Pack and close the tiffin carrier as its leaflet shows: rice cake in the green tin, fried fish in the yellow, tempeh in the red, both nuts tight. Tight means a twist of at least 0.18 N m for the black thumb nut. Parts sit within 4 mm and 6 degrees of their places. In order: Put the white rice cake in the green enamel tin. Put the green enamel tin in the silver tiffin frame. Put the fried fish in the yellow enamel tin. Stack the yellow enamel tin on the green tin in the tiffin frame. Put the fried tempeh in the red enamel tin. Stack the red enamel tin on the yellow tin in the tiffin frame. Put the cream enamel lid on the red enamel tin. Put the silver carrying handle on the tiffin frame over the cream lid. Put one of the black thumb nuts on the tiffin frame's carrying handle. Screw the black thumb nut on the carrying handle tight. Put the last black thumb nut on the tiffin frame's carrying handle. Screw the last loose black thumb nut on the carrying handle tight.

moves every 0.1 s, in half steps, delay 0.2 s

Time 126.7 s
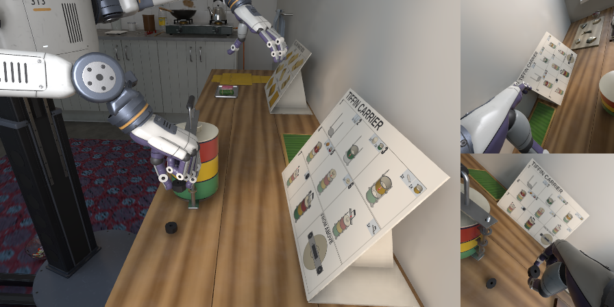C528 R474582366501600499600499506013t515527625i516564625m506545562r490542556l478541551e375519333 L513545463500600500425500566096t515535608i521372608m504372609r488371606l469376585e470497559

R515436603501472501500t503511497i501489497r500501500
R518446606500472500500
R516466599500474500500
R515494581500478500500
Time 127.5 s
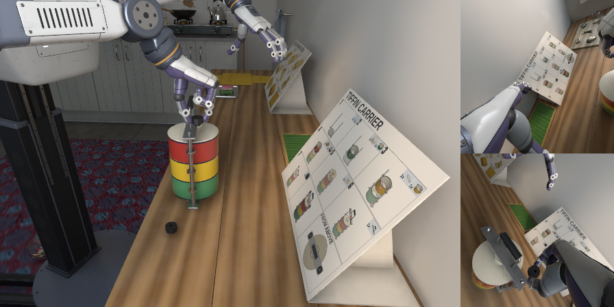C528 R480563401500600499591500541013t516527624i515564625m506545562r490543556l478541551e394514340 L513545463500600500425500566096t515535608i521372608m504372609r488371606l469376585e470497559

R499502499
hold
hold
R492500494t500511497
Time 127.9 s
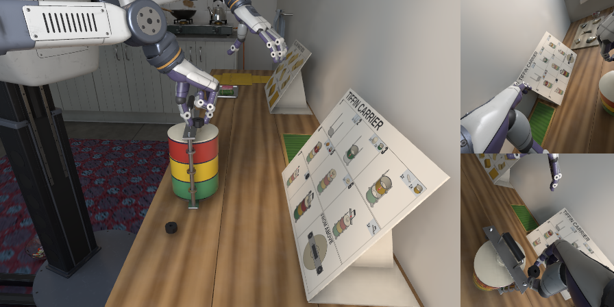C528 R480565403500600500590500543013t516527624i515564625m506545562r490543556l478541551e394514341 L513545463500600500425500566096t515535608i521372608m504372609r488371606l469376585e470498559

R482500490
R475500489
R476502490
R483502491
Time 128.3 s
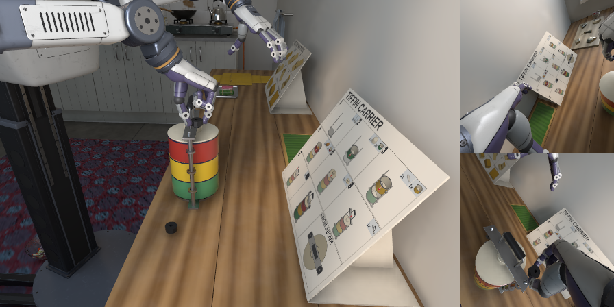C528 R479565402500600500590500543013t515527624i515564625m506545562r490543556l478541551e393514340 L513545463500600500425500566096t515535608i521372608m504372609r488371606l469376585e470498559

R489502494
R494502497
hold
R500502500
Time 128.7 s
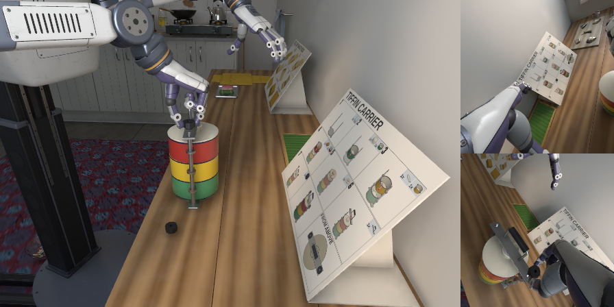C528 R476565401500600500590500543012t515527624i515564625m506545562r490543556l478541551e389514338 L513545463500600500425500566096t515535608i521372608m504372609r488371606l469376585e470498559

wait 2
R500502500
R500504500
R500506500
R500506500
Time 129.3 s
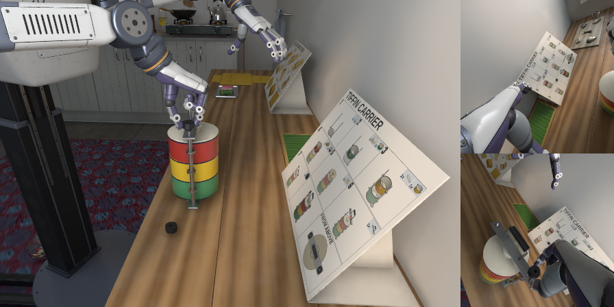C528 R475566401500600500590500543012t515527624i515564625m506545562r490543556l478541551e389514338 L513545463500600500425500566096t515535608i521372608m504372609r488371606l469376585e470498559

hold
R500504500
R500504500
R500504500
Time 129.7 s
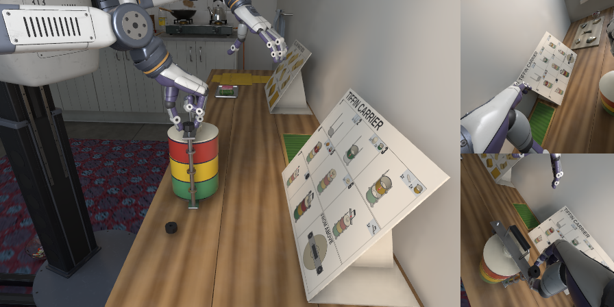C528 R475567401500600500590500543012t515527624i515564625m506545562r490543556l478541551e389515338 L513545463500600500425500566096t515535608i521372608m504372609r488371606l469376585e470498559

R500504500
R500504500
R500506500
R500500500
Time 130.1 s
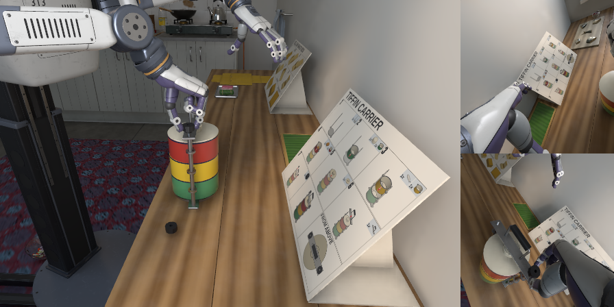C528 R475567401500600500590500543012t515527624i515564625m506545562r490543556l478541551e389515338 L513545463500600500425500566096t515535608i521372608m504372609r488371606l469376585e470498559

hold
hold
hold
hold
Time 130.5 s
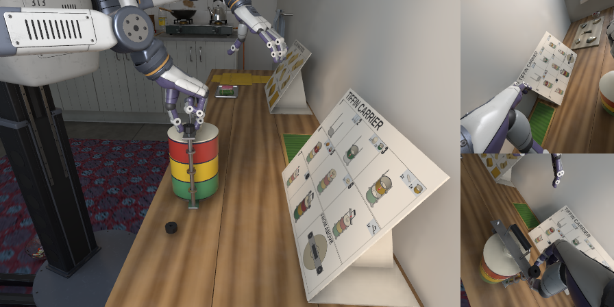C528 R475568401500600500590500543012t515528624i515564625m506545562r490543556l478541551e389515338 L513545463500600500425500566096t515535608i521372608m504372609r488371606l469376585e470498559

hold
hold
hold
R497500500
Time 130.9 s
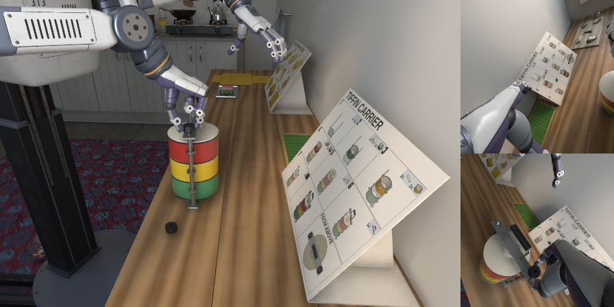C528 R475568401500600500590500543012t515528624i515564625m506545562r490543556l478541551e389515338 L513545463500600500425500566096t515535608i521372608m504372609r488371606l469376585e470498559

R497502500
R497502500
R497502500
R499502499
